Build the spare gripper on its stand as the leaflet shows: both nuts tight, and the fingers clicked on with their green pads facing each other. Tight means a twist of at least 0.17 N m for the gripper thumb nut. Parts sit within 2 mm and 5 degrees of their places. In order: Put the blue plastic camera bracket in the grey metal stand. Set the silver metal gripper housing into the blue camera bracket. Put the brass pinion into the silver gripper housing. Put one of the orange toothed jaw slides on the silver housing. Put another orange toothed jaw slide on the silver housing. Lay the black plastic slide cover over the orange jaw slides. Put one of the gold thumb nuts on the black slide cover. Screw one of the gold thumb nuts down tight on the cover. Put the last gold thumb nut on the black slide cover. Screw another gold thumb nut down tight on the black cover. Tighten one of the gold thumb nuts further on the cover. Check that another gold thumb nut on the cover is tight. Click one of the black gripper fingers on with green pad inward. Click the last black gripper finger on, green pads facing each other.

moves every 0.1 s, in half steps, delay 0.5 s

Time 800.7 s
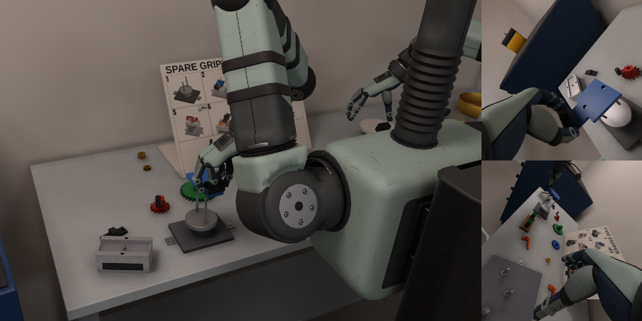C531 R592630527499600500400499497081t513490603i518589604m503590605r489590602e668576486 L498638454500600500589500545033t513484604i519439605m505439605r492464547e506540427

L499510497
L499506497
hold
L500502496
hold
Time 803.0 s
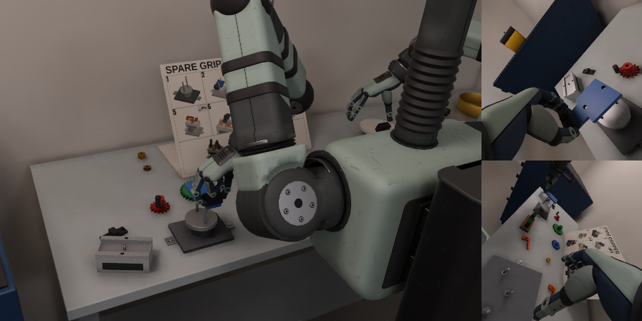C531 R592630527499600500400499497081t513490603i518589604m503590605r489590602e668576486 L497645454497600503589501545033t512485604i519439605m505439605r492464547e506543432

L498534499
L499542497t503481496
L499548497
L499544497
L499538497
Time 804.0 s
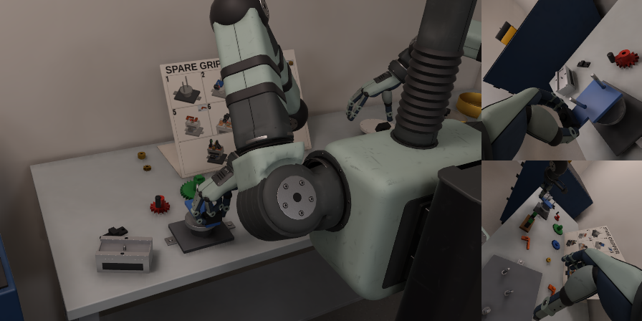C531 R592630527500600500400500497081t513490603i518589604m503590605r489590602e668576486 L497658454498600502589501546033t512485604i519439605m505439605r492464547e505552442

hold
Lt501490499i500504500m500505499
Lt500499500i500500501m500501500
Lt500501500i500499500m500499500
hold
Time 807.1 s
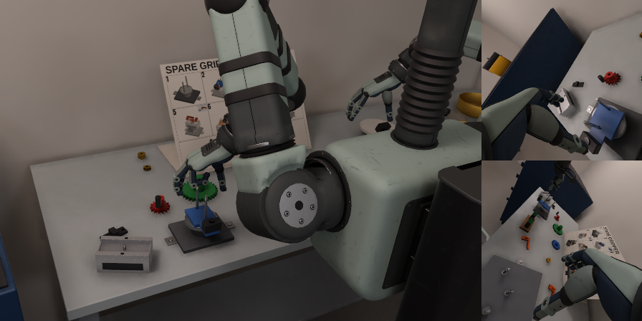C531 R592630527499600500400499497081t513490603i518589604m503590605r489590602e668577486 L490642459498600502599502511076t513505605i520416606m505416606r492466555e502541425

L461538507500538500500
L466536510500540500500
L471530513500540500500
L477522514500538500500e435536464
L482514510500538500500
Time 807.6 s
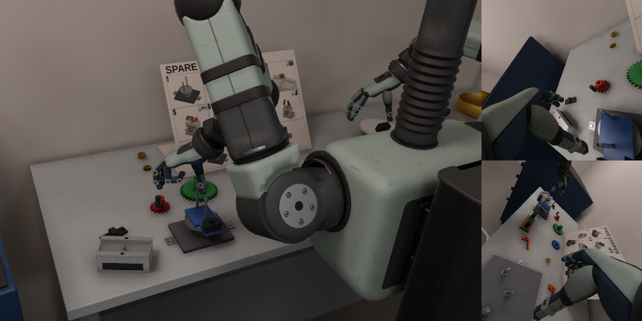C531 R592630527499600500400499497081t513490603i518589604m503590605r489590602e668577486 L479646461498600501597502475076t513505605i520416606m505416606r492466555e489544422

L485506505500540500500
L487500499500540500500
L487500487500538500500
L483500478500540500500
L481502470500540500500
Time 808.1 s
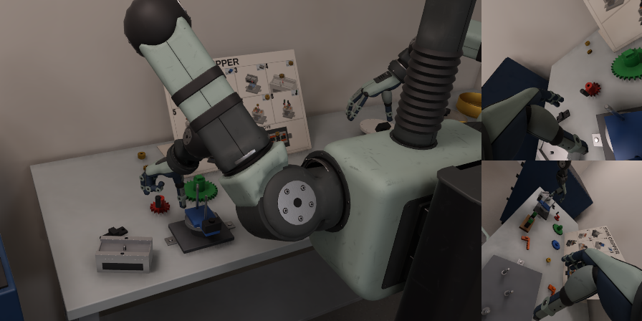C531 R592630527499600500400499497081t513490603i518589604m503590605r489590602e668577486 L471654465499600501582501443076t513505605i520416606m505416606r492466555e473553414

L478504466500538500500
L484504469500530500500
L488504477500522500500
L492504481499516502500
L495502485499516502500e486570457
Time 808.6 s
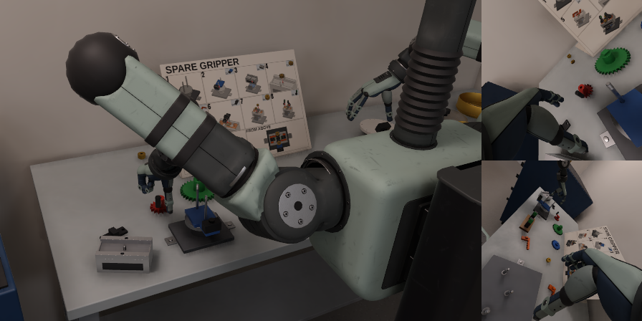C531 R592630527499600500400499497081t513490603i518589604m503590605r489590602e668577486 L467655463500600500557501418076t513505605i520416606m505416606r492466555e459565389

L494502483500514500500e480634448
L485502475500516500500
L479506464500520500500
L480508460499522502500e523640474
L479510457499524502500e530588474
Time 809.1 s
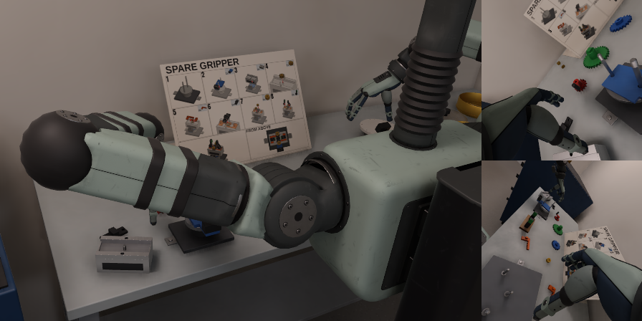C531 R592630527500600500400500497081t513490603i518589604m503590605r489590602e668577486 L463656456500600500539500408076t513505605i520416606m505416606r492466555e456577373

L475512452499526502500e531556472
L478516454499524502500e527536470
L484522465500518500500e521516473
L489520479500512500500e512504484
hold
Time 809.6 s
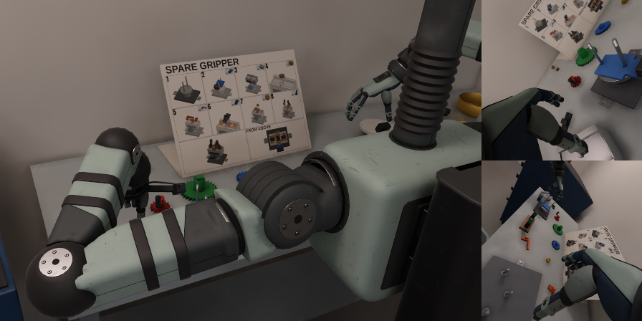C531 R592630527500600500400500497081t513490603i518589604m503590605r489590602e668577486 L459658450500600501522501403076t513505605i520416606m505416606r492466555e456618362

hold
hold
hold
hold
hold
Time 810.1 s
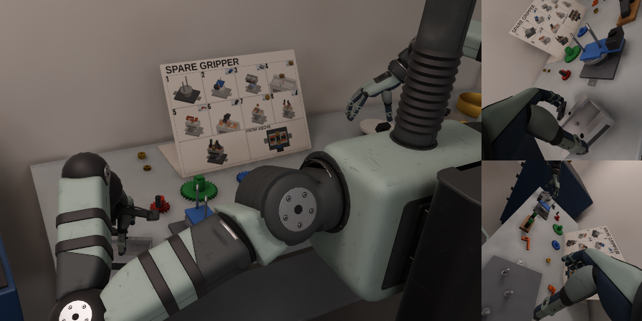C531 R592630527500600500400500497081t513490603i518589604m503590605r489590602e668576487 L454663440500600500503500400076t513505605i520416606m505416606r492466555e463627355

hold
L503498499
hold
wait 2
L499512495497500501500e500490493
L497524493e502484489
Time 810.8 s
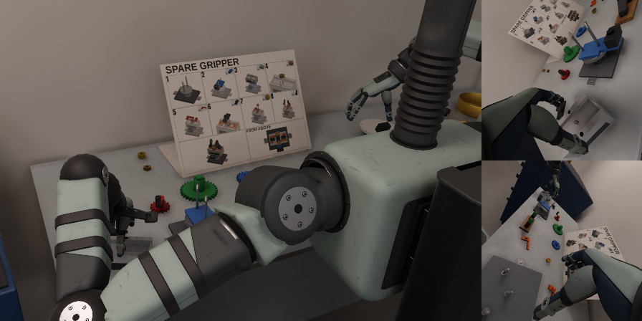C531 R592630527500600500400500497081t513490603i518589604m503590605r489590602e668576487 L454662441500600500503500400076t513505605i520416606m505416606r492466555e463627355

L499532495e504486486
L499532497e504490489
L501530498e504498493
L501522498e503498495
L501512498e501502498
hold
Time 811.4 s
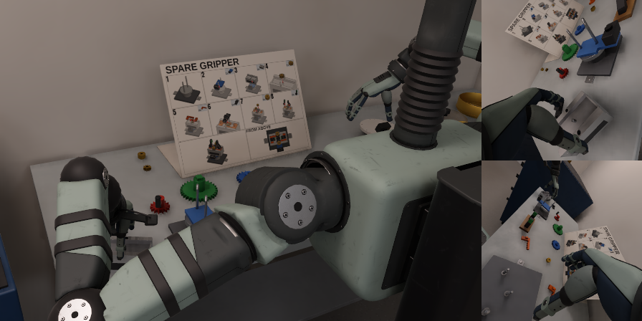C531 R592630527500600500400500497081t513490603i518589604m503590605r489590602e668576487 L454665440500600499503499400076t513505605i520416606m505416606r492466555e463626354

hold
hold
Lt500497500i500503500m500503500
Lt500496500i500504500m500504500
Li500504500m500504500
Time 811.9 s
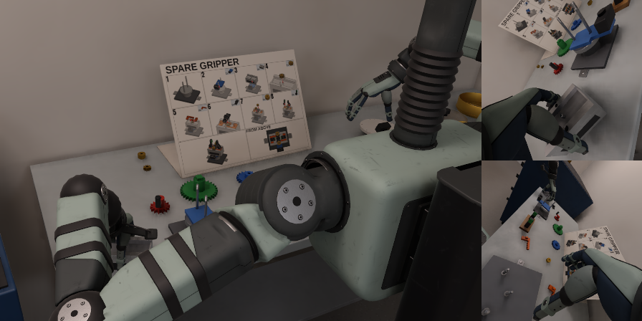C531 R592630527500600500400500497081t513490603i518589604m503590605r489590602e668577486 L454672440500600499503499400076t513505605i520416606m505416606r492466555e464625352

Lt500497500i500504500m500504500
Lt500497500i500504500m500504500
Lt500497500i500504500m500504500
Lt500497500i500504500m500505500
Lt500497500i500504500m500505500
Lt500497500i500504500m500505500
Lt500497500i500499500m500500499
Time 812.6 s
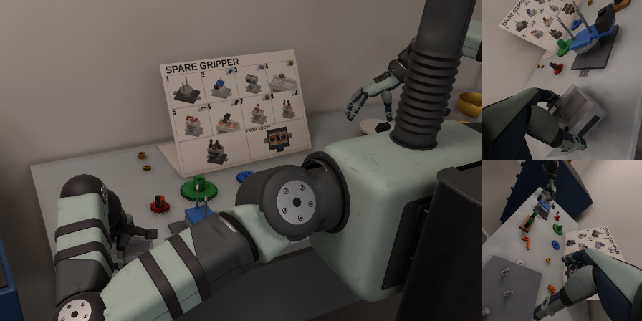C531 R592630527500600500400500497081t513490603i518589604m503590605r489590602e668577486 L454672440500600499503499400066t513500605i520422606m505421606r492466555e464625352

Lt500497500m500499500
Lt500499500i500501500m500502500
Lt500491500i500506500m500506500r500500498
Lt500484499i500509500m500510499
Lt501482498i499509499m500510498r500500497
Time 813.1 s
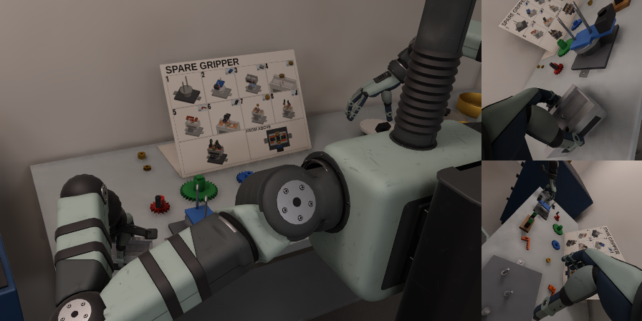C531 R592630527500600500400500497081t513490603i518589604m503590605r489590602e668577486 L454672440500600499503499400057t513495605i520425606m505426605r492466555e464625352

Lt501482498i499509499m500511498
Lt501482498i499510499r500500498
Lr500500498
Lr500500498
L501492498
L501480498r500500498
L501464498
L501454498
L503460499i500509500r500499498
L503476499
hold
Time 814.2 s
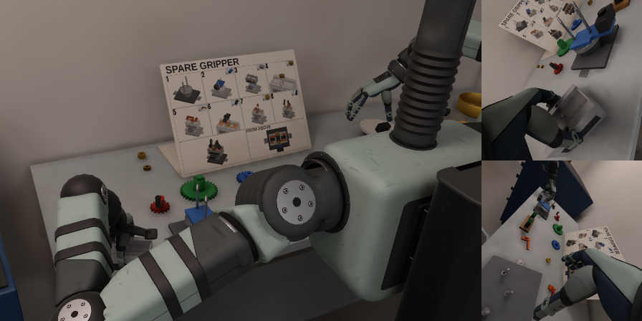C531 R592630527500600500400500497081t513490603i518589604m503590605r489590602e668577486 L454671440500600499503499400053t513494605i520428605m505428605r492466550e464625352

hold
Lr499499499
Le498482496
L501496498e496470495
L501496498e496462491
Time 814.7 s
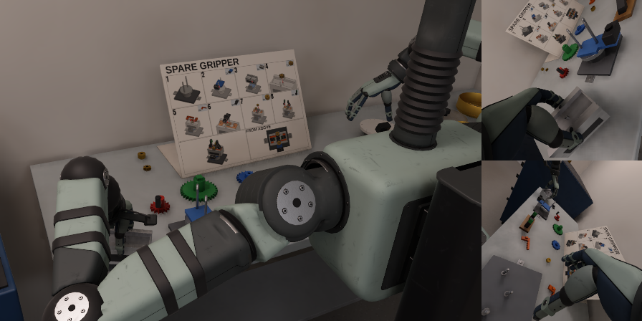C531 R592630527500600500400500497081t513490603i518589604m503590605r489590602e668577486 L454664440500600499503499400053t513494605i520428605m505428605r492465547e462622353

L501496498500498500500e496466495
L501496498e497466493
Le497470498
L502496497e499470495
Le498474499
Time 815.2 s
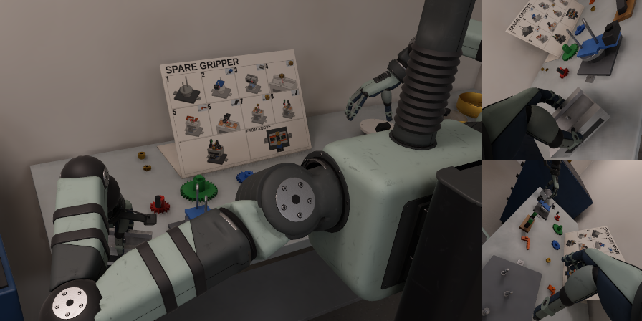C531 R592630527500600500400500497081t513490603i518589604m503590605r489590602e668576486 L454664440500600499503499400053t513494605i520428605m505428605r491464547e462619352

Le497476501
L498494499e497476501
Re497500501 L499496497499500502500e497474501
Le497476501
Re497498501 Le499476502
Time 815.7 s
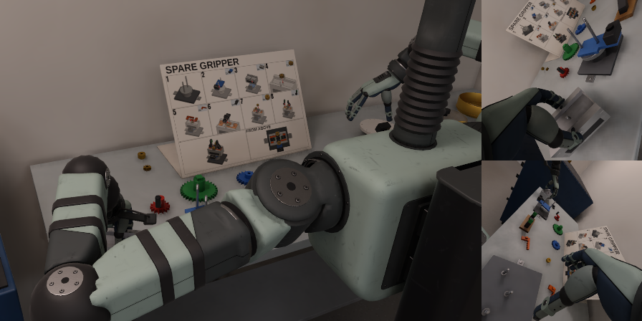C531 R592630527500600500400500497081t513490603i518589604m503590605r489590602e668576487 L454664440500600499503499400053t513494605i520428605m505428605r491464546e462610350

Le500476500
Le501478503
Le500474500
hold
Le500478504
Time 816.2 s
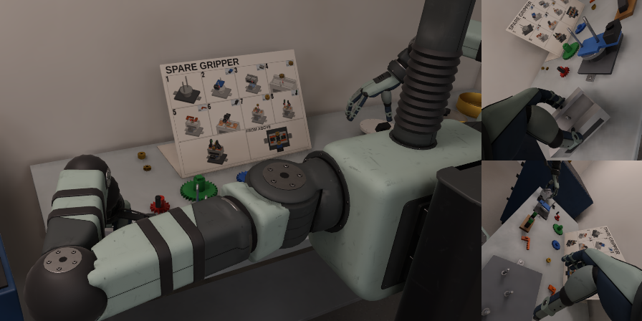C531 R592630527500600500400500497081t513490603i518589604m503590605r489590602e668576486 L454664440500600499503499400053t513494605i520428605m505428605r491464546e462603349

L501494498e500474504
Le499472509
Le500472507
Le500474507
Le500474507
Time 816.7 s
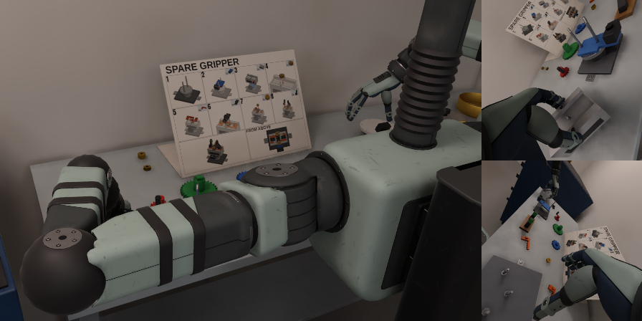C531 R592630527500600500400500497081t513490603i518589604m503590605r489590602e668576486 L454664440500600499503499400053t513494605i520428605m505428605r491464546e462598350

Le501466510
Le501464514
L503496499499502502500e501464514
Le500462519
Le503456523
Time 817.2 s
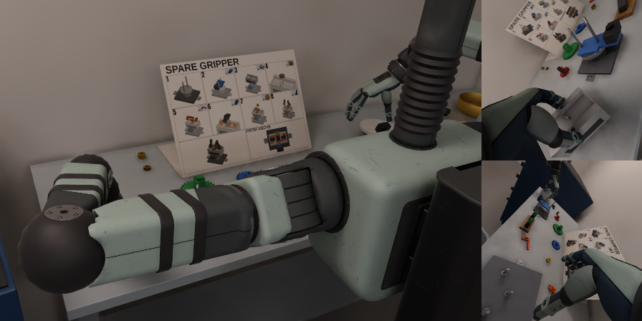C531 R592630527500600500400500497081t513490603i518589604m503590605r489590602e668576486 L454664440500600499504499400053t513494605i520428605m505428605r491464546e462590351

Le503456525
L503496499e504456528
Le505456531
Le503468525
hold
